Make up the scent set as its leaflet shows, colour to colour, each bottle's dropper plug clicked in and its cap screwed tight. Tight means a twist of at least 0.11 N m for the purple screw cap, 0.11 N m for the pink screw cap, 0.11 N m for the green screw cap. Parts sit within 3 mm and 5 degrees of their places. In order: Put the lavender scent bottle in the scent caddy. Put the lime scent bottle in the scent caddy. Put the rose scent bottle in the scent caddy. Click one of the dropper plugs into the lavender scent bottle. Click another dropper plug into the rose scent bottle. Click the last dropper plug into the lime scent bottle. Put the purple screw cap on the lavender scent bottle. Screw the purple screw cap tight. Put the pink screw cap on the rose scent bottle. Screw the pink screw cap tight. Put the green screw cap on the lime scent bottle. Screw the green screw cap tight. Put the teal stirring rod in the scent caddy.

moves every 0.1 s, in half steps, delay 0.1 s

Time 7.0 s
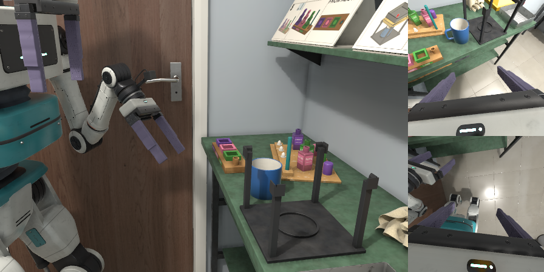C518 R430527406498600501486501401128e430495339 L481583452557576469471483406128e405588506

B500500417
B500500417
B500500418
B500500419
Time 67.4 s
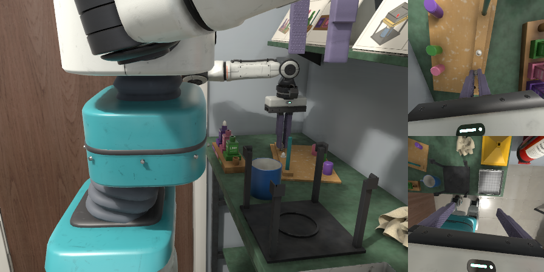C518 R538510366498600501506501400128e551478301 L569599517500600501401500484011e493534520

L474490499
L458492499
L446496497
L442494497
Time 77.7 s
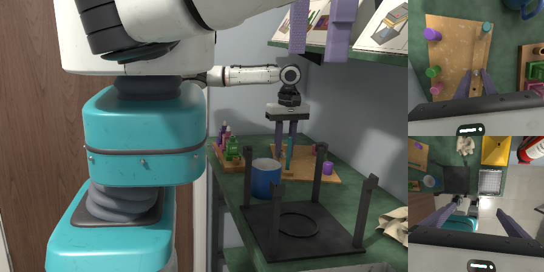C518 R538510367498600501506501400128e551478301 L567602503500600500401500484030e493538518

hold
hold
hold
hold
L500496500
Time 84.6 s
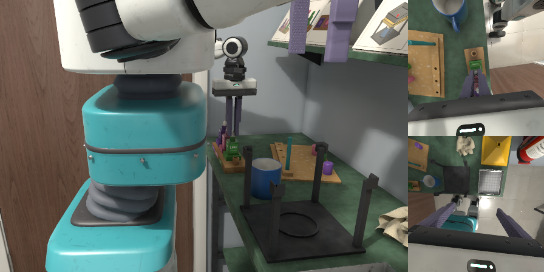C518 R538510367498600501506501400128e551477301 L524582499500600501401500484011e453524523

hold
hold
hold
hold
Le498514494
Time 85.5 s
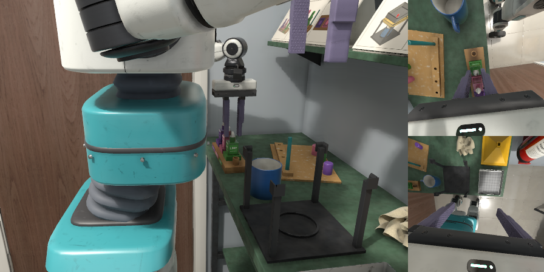C518 R538510367498600501506501400128e551477301 L524582499500600500401501484030e453531520

Le507550470
hold
hold
hold
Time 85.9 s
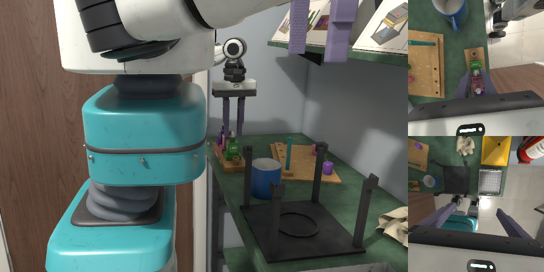C518 R538510366498600501506501400128e551478301 L524583499501600500401501484030e454541514

L500496500500498500500
L500490500500494500503e500488510
L500482500500488500500e502474518
L500476500500482500505e503468522
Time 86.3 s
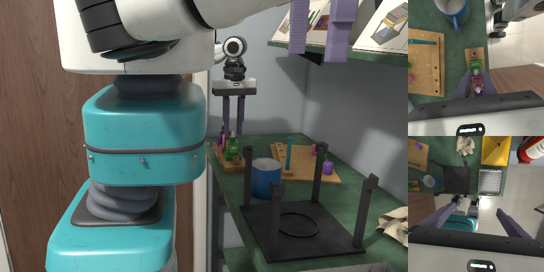C518 R538510366498600501506501400128e551477301 L524581499500600501402501481030e454539515

L504476500500474500500e505468524
L506482502500468500503e509468522
L510488502500464500500e509462524
L512492500500462500500e509456526
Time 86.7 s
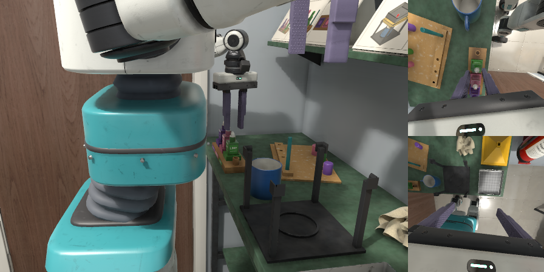C518 R538510366498600501506501400128e551477301 L525576499500600501408501461036e456532520

L512496500500462500500e509452526
L514498502498464500503e511454522
L514498504498464500500e510470514
L512500502500462500500e512486508
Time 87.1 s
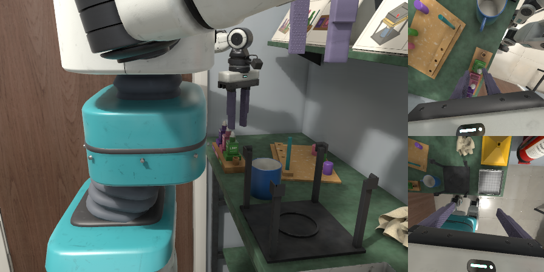C518 R538510366498600501506501400128e551477301 L528576499500600501423500437039e458522525

L514502500500462500500
L514500502500462500500
L514500504500462498500
L514500502500462498503
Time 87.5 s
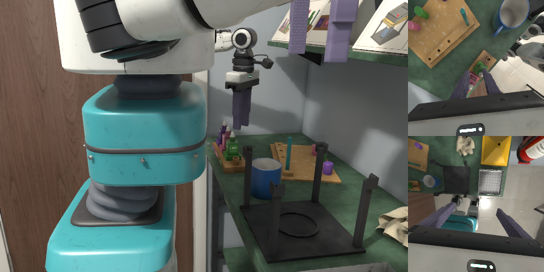C518 R538510366498600501506501400128e551477301 L531576500500600501444501417039e461520527

L514502502500462500500
L514502504500464500504
L514502502500464500500
L512502502500462500500
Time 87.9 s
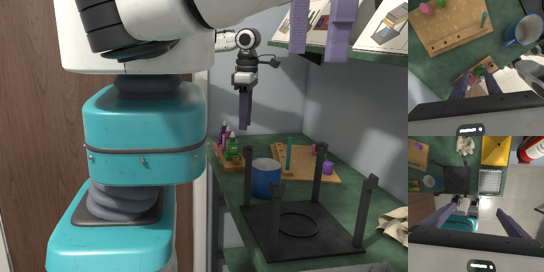C518 R538510367498600501506501400128e551477301 L534576501500600501470501405043e464518528

L514502502500462500500
L514502500498462498500
L512504502500462498500
L510506502500462500503e508484506
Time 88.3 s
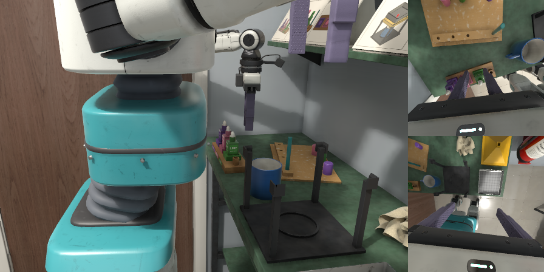C518 R538510366498600501506501400128e551477301 L537577501500600500499500400043e467517529

L512506500500464500500e512484506
L512506500500464500500e512492504
L512506500500462500500e514496502
L512506500498462500500e510496502
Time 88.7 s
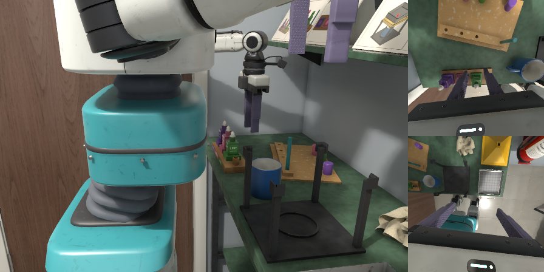C518 R538510366498600501506501400128e551478301 L539578501499600501528501404046e469514530

L512508498498462498500e506494502
L510510498500462498500e508500500
L510510500500462500500
L510512500500462500500
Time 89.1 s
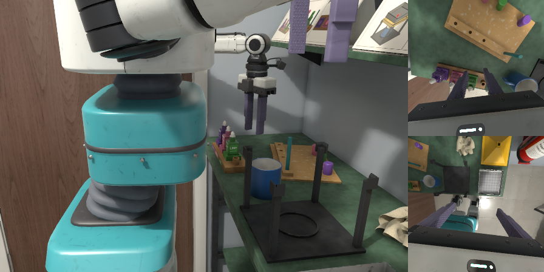C518 R538510367498600501506501400128e551477301 L541580501500600500554500416046e471513530

L510512498500464500500
L510512498500464500500
L510512500500462500500
L508512500500462500500
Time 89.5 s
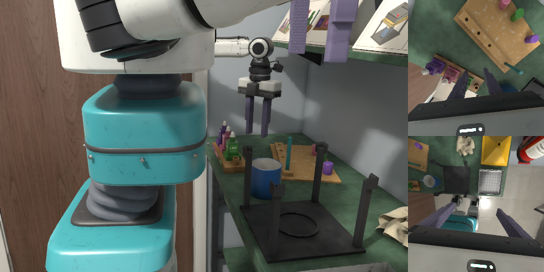C518 R538510366498600501506501400128e551477301 L543583501499600500576500435046e474517529

L508512498500462498500
L510514498500462498500
L510514498500462500500
L510512500500464500500
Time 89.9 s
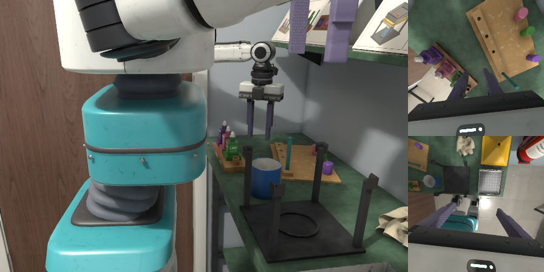C518 R538510366498600501506501400128e551477301 L545585500500600500592500460046e475522528

L508512500500464500500
L508512498500462500500
L510512498500462500500
L510512498500462500500
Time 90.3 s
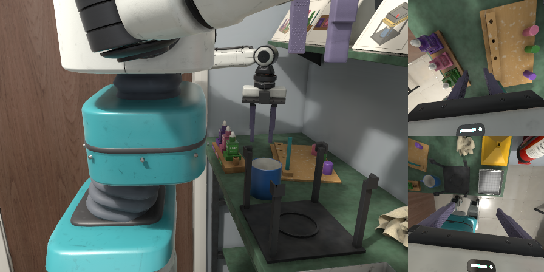C518 R538510367498600501506501400128e551477301 L547588500500600500599500488046e476527525

L510512500500462498500
L508514498500462498500
L508514498500462500500
L510512498500464500500
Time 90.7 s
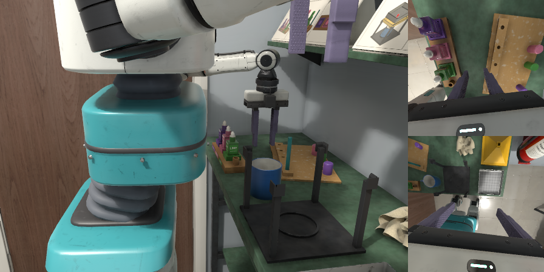C518 R538510367498600501506501400128e551477301 L548591500500600500599500517046e477532523

L510512498500464500500
L510512498500462500500
L510512498500462500500
L510514498500462500500
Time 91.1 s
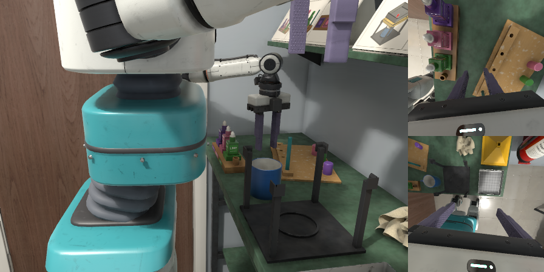C518 R538510367498600501506501400128e551477301 L551594499500600499590500544046e479537520

L510514498500462500500
L508512498500464500500
L508510500502464500500
L508510498500464500500
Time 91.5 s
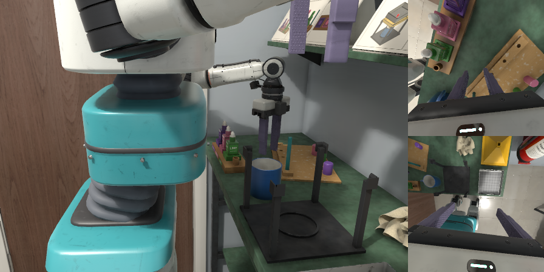C518 R538510367498600501506501400128e551477301 L553596498500600499573500568046e481541517

L506510500500468500500
L504508500500476498500
L504506500500484498500
L502504500500490500500
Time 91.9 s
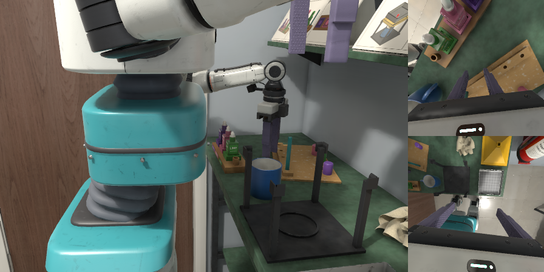C518 R538510367498600501506501400128e551477301 L554598498501600499557500582046e482545514

hold
L502500500
hold
L500500500
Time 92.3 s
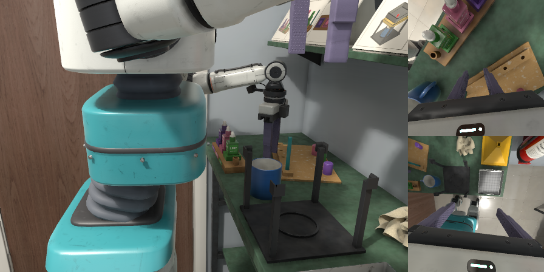C518 R538510367498600501506501400128e551477301 L554599498500600499554500584046e482545514

L500500500
L504500500
L512500500
L520500497
L530502495500498500500
